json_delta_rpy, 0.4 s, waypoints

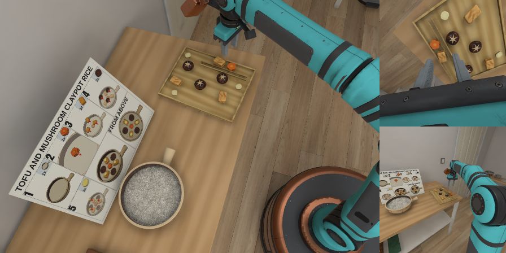R 608 -417 153, 0 0 -100, 47 88 0, 39. Camera 528 192 898, 17 -37 -91, -97 -25 -8

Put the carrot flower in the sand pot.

{"arm": {"position": {"x": -3.4, "y": -8.0, "z": -32.8}, "rotation": {"roll": -0.1, "pitch": 0.2, "yaw": -31.0}}}
